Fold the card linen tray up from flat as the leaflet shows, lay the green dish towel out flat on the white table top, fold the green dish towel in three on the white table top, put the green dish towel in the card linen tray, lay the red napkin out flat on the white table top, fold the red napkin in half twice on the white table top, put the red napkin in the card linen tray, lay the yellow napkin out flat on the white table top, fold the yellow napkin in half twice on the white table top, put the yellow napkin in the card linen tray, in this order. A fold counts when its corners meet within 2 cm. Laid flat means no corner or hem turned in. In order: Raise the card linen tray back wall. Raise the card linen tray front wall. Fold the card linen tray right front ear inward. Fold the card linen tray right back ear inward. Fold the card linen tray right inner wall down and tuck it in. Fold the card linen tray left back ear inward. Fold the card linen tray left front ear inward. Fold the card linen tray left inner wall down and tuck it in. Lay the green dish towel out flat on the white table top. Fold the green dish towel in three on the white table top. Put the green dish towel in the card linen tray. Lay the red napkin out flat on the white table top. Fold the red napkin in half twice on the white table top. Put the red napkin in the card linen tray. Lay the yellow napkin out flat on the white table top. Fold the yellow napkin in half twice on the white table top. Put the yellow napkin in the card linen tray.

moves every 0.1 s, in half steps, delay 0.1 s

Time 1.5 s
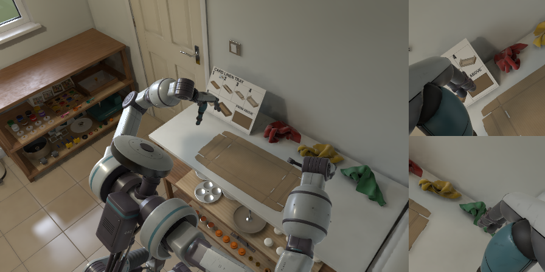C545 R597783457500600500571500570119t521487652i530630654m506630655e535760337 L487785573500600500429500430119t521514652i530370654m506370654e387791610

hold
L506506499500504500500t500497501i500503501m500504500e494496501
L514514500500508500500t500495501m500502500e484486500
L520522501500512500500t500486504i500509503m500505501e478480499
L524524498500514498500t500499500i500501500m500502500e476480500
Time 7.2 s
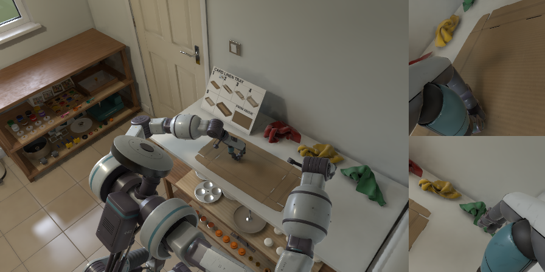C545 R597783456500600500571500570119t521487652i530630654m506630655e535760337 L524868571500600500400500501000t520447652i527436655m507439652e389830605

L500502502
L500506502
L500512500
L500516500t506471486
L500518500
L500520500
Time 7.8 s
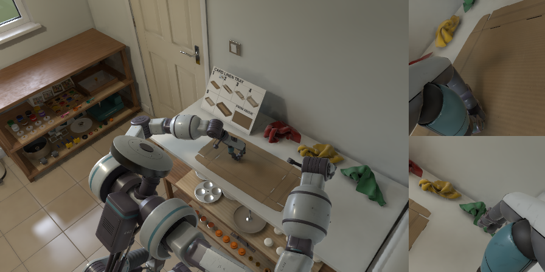C545 R597783456500600500571500570119t521487652i530630654m506630655e535760337 L524868571501600500400501501000t520447652i527436654m507439652e389830605

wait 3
Ri498500500m500490500
Ri496500500m500463493
Ri493500499m501435468
Ri494500499m502439450
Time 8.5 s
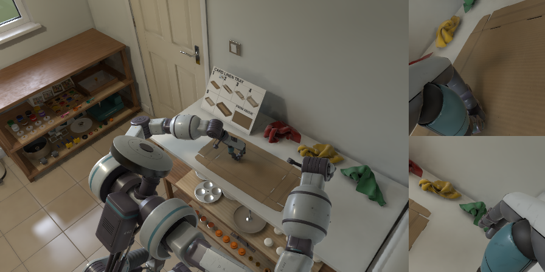C545 R597783456500600500571500570110t521486652i527629653m505605651e535760337 L524868571501600500400501501000t520447652i527436654m507439652e389831605

Rm504464449
Rm502488469
hold
Rm500500496
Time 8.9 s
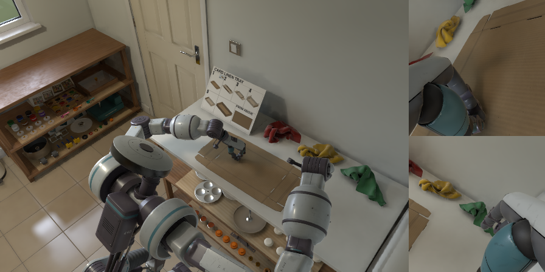C545 R597783456500600500571500570085t521486652i522629653m508554595e535760337 L524868571501600500400501501000t520447652i527436654m507439652e389831605

hold
Rm500500499 L500522500
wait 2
R504504501
R506506499500502502500
R510508497
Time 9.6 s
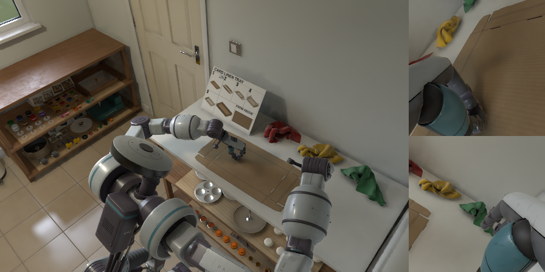C545 R597783456500600500571500570085t521486652i522629653m508554593e535760337 L524868571501600500400501501000t520447652i528436654m507439652e389831605

R513512492502504502500
R515516490505504503500e501520492
R517520489505504505500e498520490
R518522487505506505500e501522492
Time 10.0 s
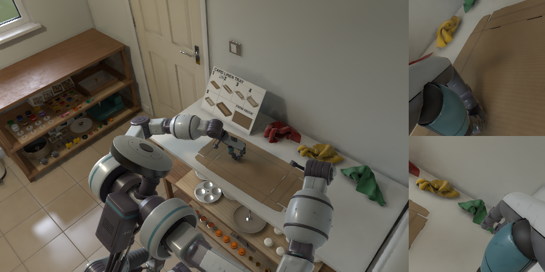C545 R599785454498600503573500568085t521486652i522629653m508554593e535764336 L524868571501600500400501501000t520447652i528437654m507439652e389831605

R520528487505508505500e503532491
R524530486505508505500e505536493
R524538486505506507500e505540493
R524540488505506509500e505542495
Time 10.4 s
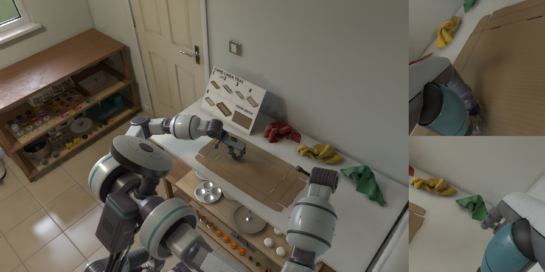C545 R603791451494600507577500564085t521486652i522629653m508554593e535770334 L524868571501600500400501501000t520447652i528437654m507439652e389831604

R525546492507508509500e508546497 L498524500
R526550496507508509500e510550498
R524550500508508511500 L500522500
R523558505506508511500
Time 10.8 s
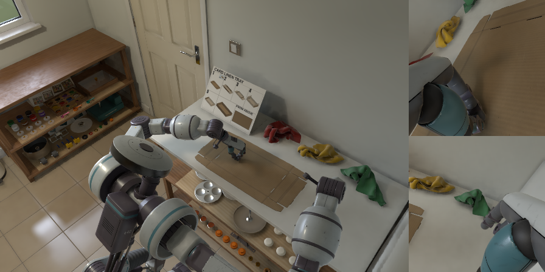C545 R607800449488598513580502560085t521486652i522629653m508554593e537780333 L524868571502600500400502501000t520447652i528436654m507439652e389830604

R522562511506506511500e516558510 L500524500
R519564517506504511500e519562515
R516566526506504513500e521564521 Le502510498
R516566536506504513500e522560525
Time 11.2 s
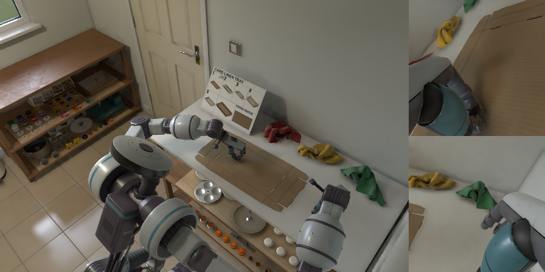C545 R610812452480596518582506557085t521486652i522629653m508554593e540792335 L524868571502600500400502501000t520447652i528437654m507439652e389831605

R511566549506502511500e525562533
R509570557506502511500e528560540
R504566564504500512500e526554540
R499562571504498512500e530550548
